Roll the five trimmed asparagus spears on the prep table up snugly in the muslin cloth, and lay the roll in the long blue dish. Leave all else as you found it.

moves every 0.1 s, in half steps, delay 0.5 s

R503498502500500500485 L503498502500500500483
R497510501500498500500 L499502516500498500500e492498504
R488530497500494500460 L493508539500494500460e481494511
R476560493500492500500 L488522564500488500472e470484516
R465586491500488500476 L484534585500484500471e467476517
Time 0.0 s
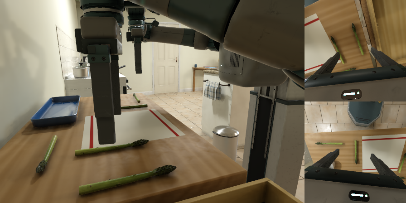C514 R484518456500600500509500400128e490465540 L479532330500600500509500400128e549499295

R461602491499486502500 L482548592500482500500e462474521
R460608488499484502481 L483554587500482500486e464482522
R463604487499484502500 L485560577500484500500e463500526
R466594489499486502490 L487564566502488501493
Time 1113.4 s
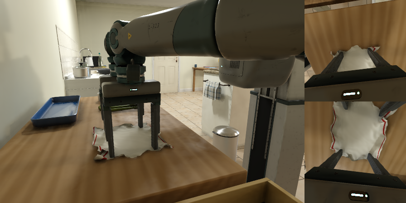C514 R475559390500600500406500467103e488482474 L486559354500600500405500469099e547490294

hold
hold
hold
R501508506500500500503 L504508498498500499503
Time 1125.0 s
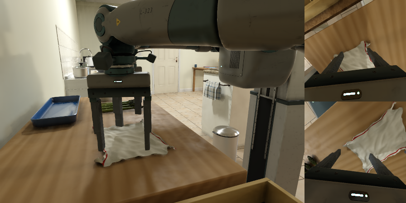C514 R479553398501600501462501407116e486478483 L481553347500600501400500501096e547488294

R507498493500456500500 L498498513500522500503
R507500490500456500500 L499500516500522500500
R508500488500454500497 L498500518500522500500
R507500486500454500507 L498500518499524502500
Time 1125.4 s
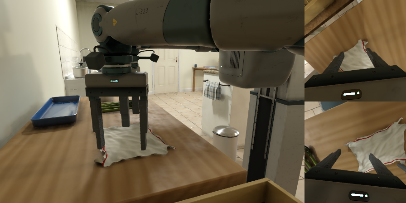C514 R480553398501600500486501401116e486479482 L480553349501600501401500511092e546488295

R510500485498454499500 L498500518499524502500
R508500484498454499500 L498500518502524501500
R508502484500454500500 L498502518502524501505
R509502482499456502500 L497502519500524500500
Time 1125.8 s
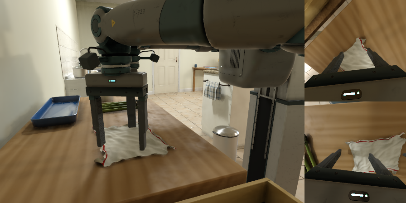C514 R481553397501600501513501401112e486479481 L479553350501600501403501524095e544488296

R511502481499456502496 L497504519500524500500
R510502478500454500500 L496504521500522500500
R509504475500454500500 L496504521500522500500
R509504475500454500500 L496504521500522500500
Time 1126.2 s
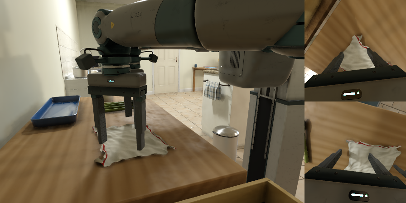C514 R482554394501600501539500408109e487480478 L478554353500600500407500537095e542488297

R508504477500458500500 L497504519500522500500
R506502484500470500500 L500502514500516500500
R504500493498484499503
hold
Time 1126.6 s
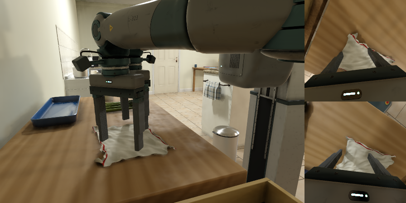C514 R483555390501600501562500422105e488480475 L477555356501600501413500550100e540489299

R502498501499500502496
R502498501499500502500
hold
hold
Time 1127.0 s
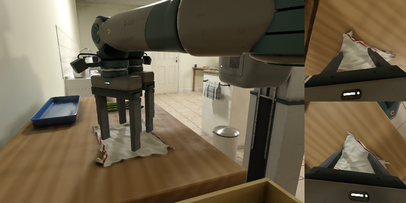C514 R485555386501600501579500439105e489481470 L476556359501600501420500560100e538490301

hold
R503502502500498500500 L501500503
R503504502500496500496 L502504501499498502505
R503508502500496500500 L502508501499496502500
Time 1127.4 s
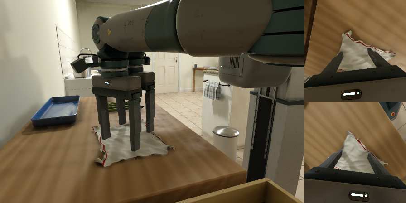C514 R485556385501600501581500441104e489481470 L477556359501600501421500561100e538490301

R502508501500494500500 L501508498
R502510501500494500500 L501508498500496500500
R502510501500494500500 L498508499500496500500
L500504500
R503502502500498500503 L502502501500498500503
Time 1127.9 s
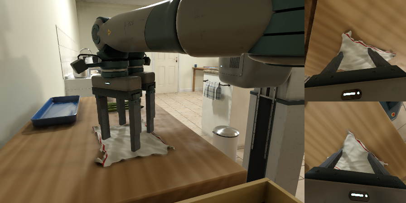C514 R485556385501600501581500442100e489482470 L476556359501600501421500561105e538490301

R502498504500500500497
L503498502500500500497
hold
R502498501
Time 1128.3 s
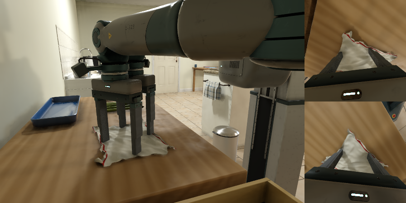C514 R485558385501600501583500445100e490483470 L476558358500600501419500559105e538491300

hold
R502498501
hold
R501498503499500502504
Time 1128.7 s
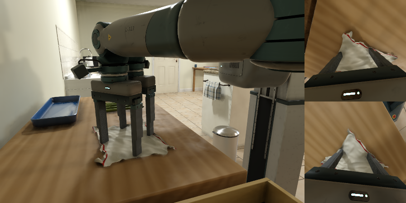C514 R485559385501600501584500445097e490483470 L476559358500600501419500558107e538491300

hold
R503498502500500500497
R503498502
R503500502 L502502501
R502504501 L502504501
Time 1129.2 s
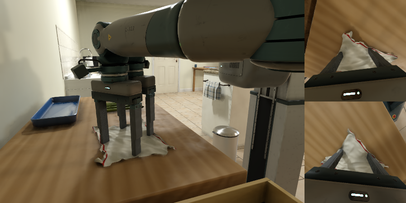C514 R485559385501600501584500445097e490483470 L476559358501600501419500558103e538491300

R502508501 L502508501
R502510501 L502510501
hold
hold
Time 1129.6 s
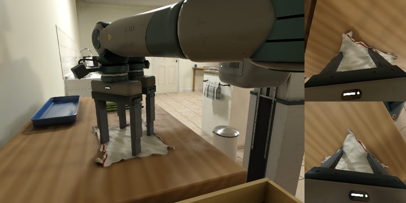C514 R485559385501600501584500445099e490483470 L476559358501600501419500558103e538491300

R502508501 L501508503
hold
hold
hold
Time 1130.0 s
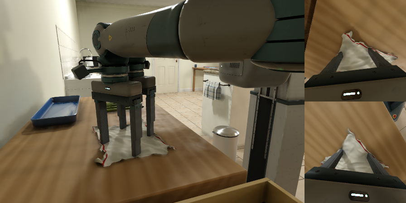C514 R485559385501600501584500445099e490484469 L476559358500600500419500558103e538491300

hold
R502506501
L502506501
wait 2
R503506502500500500505 L502508501500498500505
R502506504500498500500
R504506505 L500506500500498500500
R504508505500496500497 L498506499500496500497
R504508505 L498508499
R506506506500496500504 L498508499500496500504
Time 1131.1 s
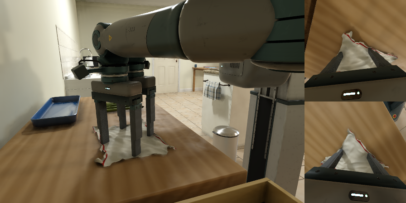C514 R485559385501600501584500445099e490484469 L476559358500600500419500558103e538491301

L498506499500496500500
R504508505
hold
hold
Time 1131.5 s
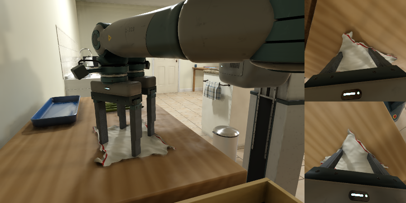C514 R485559385500600500584500446101e490484470 L476559358500600500418500557105e538491301

hold
R504508505501498498506 L501508498500498500505
L499508497
R504508508 L499508497500498500503
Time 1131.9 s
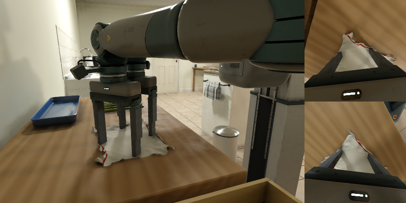C514 R485559386500600500585500447104e489484470 L475559358500600500417500556109e538491301

R504508508501498498497 L499508497500496500497
R504508508 L498508496
R504508508501496498504 L498508496500496500504
hold
L499506497
hold
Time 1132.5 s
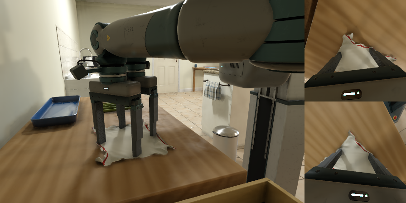C514 R486559386500600500585500448110e489484470 L475559358500600500417500555114e538491301

hold
hold
R504508505500500500503 L501508498500498500505
R506508506 L499508497
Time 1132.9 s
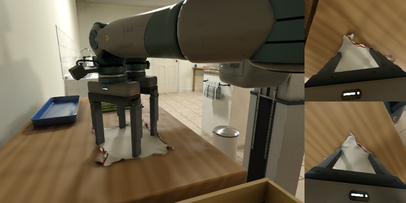C514 R486559386500600500586500449110e489484471 L475559357500600501416500553115e538491301

R506508506501498498500 L498508496500498500500
R507508504 L499508494500498500497
R507508504503498499504 L497508493500496500500
R508508506 L497508493500496500504
R507508504500498500500
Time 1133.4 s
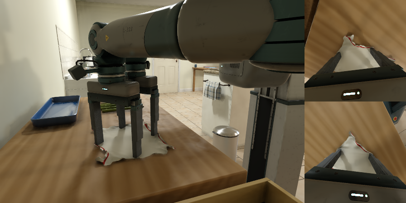C514 R486559387500600500586500450113e489484471 L475559357500600501415500553119e538491301

hold
hold
hold
R504508505503498499503 L501506496
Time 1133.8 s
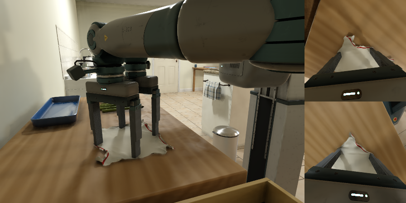C514 R486559387500600500587500450117e489483471 L474559357500600501414500552116e538492301

R506508506 L499508497500498500505
R506508506503496499505 L498508496500498500504
R507508507 L499508497498496499500
R507508507501496498507 L499508497
L499508497
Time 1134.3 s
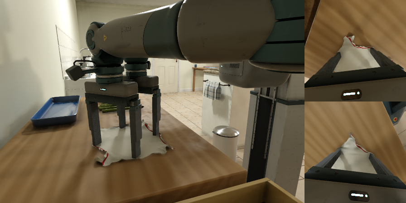C514 R487559387500600500587500451117e489483472 L474559356500600501414500551120e538492301

R504508508500496500503 L499508497500496500504
R506508509 L498508496
hold
hold
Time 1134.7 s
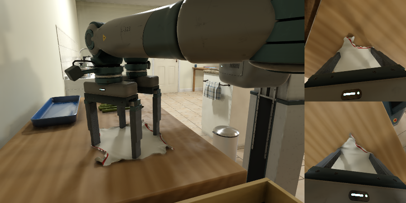C514 R487559387500600500588500452121e489483472 L473559356501600501414500550124e538492301

hold
hold
hold
hold
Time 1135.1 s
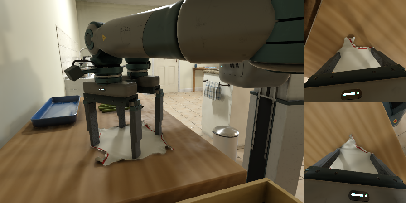C514 R488559387500600500589500454126e489483472 L473559356501600501413500549124e538492301

L501506498498500499497
R501506506 L503506499
R501506506503500499497
hold
R502504504 L504504501
hold
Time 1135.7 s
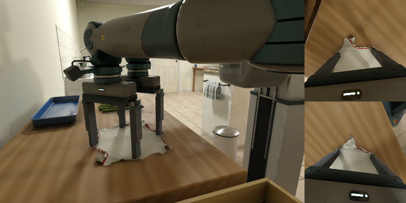C514 R488559388500600500589500454126e489483473 L473559356500600501412500548127e538492301

R501506503 L503504502498498499497
hold
R501504503 L503506502
hold
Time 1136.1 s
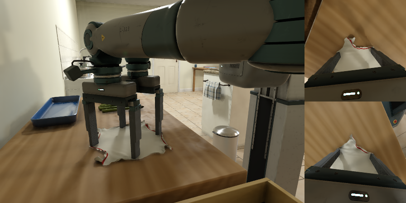C514 R488559388500600500589500454123e489483472 L473559356500600501412500548124e538492301

hold
hold
R501506503500500500500 L504504501499500497505
hold
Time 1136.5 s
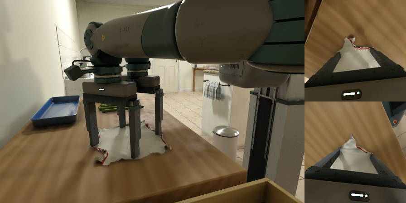C514 R488559388500600500589500454123e489483472 L473559356500600500412500548121e538492301

L504506501
R501504503 L503506502499500497497
hold
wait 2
R501506503
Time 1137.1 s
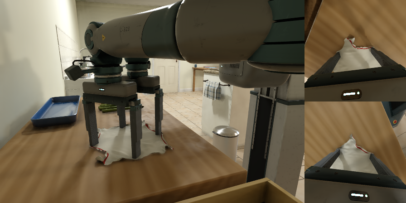C514 R488559388500600501589500454123e489483472 L473559356500600500412500548126e538492301

hold
hold
R501504503
hold
hold
hold
L504504501
hold
R501506503
L504506501
R501504503
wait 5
R501506503
L503504499
R501504503
L504506501
hold
hold
hold
hold
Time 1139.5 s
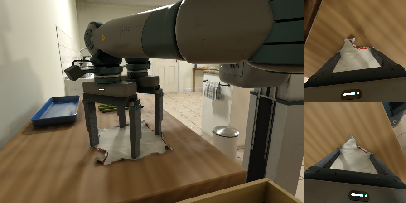C514 R488559388500600500589500454123e489483472 L473559356500600501412500548123e538492301

R502506501
L504504501
R501504503
L504506501
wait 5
R502506501
hold
R501504503
hold
hold
hold
hold
R503502502 L503502499
R503498502 L502498501
R503494502 L502494501
R502488504 L503488502
R503480502 L504482501
R503478502500502500495 L503478502500502500495
R502482501500510500500 L503482502499510502500
R502490501500520500496 L501488503500518500494
R503496499500526500500 L499494504500526500500
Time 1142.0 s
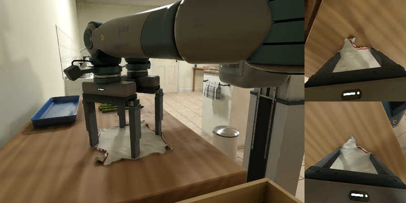C514 R488559388500600501589500454123e489483472 L473559356501600501412501548123e537492301

R506498499500530500496 L496498507500528500496
R508500496500530500500 L496498509500530500500
R509500494500532500496 L497498512500530500495
R511500491500532500500 L496498514500530500500
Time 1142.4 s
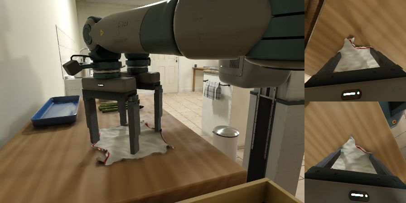C514 R488556388500600501588500453118e489481472 L473556356501600500413501549118e537490301

R512498489499532502496 L493498517500530500495
R515498488499530502500 L491498518499528502500
R516498487500530500496 L489498519499528502495
R516498484500530500500 L488498521500530500500
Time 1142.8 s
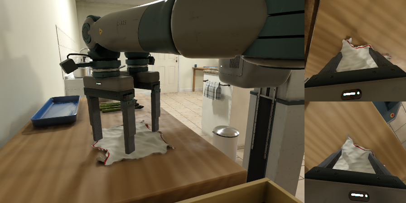C514 R488556387501600501579500439110e489481472 L472556356501600500422501562110e537490302

R517498482500532500496 L487498523500530500495
R518498481500532500500 L486498524500530500500
R521498480499532502496 L485496526500528500496
R523498479499530502500 L484498531502528501500
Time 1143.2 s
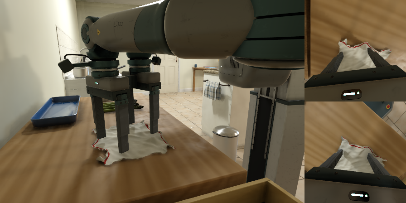C514 R490556385500600500566500425102e490481470 L471556359501600500434501575100e534490303

R523498479499528502500 L483498532502528501500e474494524
R517496485500520500500 L489498524e481494518
L494498513499510502500e487496513
hold
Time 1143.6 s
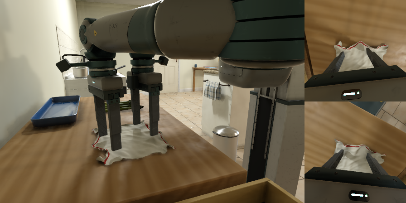C514 R492556382501600501551500414094e491481466 L469556362501600500448501585090e531491306

hold
hold
R502502504498498499504 L503500502500500500505
R502506504500498500503 L503504502500500500504
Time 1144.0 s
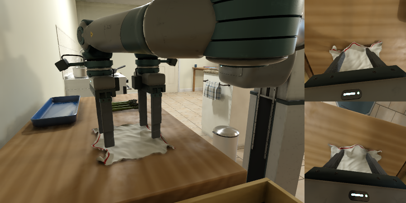C514 R496556378500600501537500407090e492481463 L466556367501600500462500592086e528490309

R502510504500496500500 L503508502
R504510505500494500500 L503508502500498500500
R504510505 L503508502
R504508505499496502500 L503508502
